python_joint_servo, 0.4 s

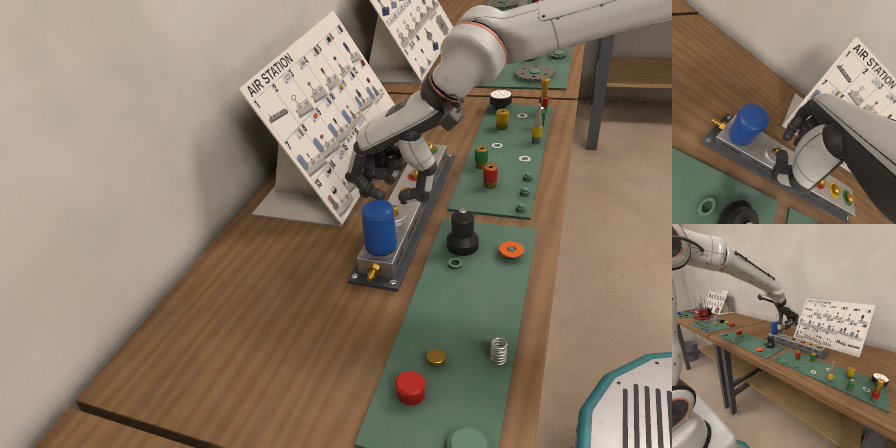R joints -5 5 101 -16 43 -4, 666 66 68, 0 0 -100, 100 1 0, 9, tips 24 45 154, 25 89 157, 9 62 105, -14 57 94, -30 55 85. Torso joints 249. Base. Camera 396 801 598, 38 -72 -58, -92 -37 -13
arm.servo_j([-0.089, 0.079, 1.766, -0.271, 0.754, -0.073])
arm.gripper.move(0.009)
arm.move_thumb(0.024, 0.045, 0.154)
arm.move_index(0.025, 0.089, 0.157)
arm.move_middle(0.009, 0.062, 0.105)
arm.move_ring(-0.014, 0.057, 0.094)
arm.move_little(-0.030, 0.055, 0.085)
torso.move(0.249)
base.move(0.000, 0.000, 0.000)

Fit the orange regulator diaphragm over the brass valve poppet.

arm.servo_j([-0.139, -0.039, 1.846, -0.444, 0.828, 0.158])
arm.gripper.move(0.027)
arm.move_thumb(0.023, 0.032, 0.156)
arm.move_index(0.023, 0.100, 0.157)
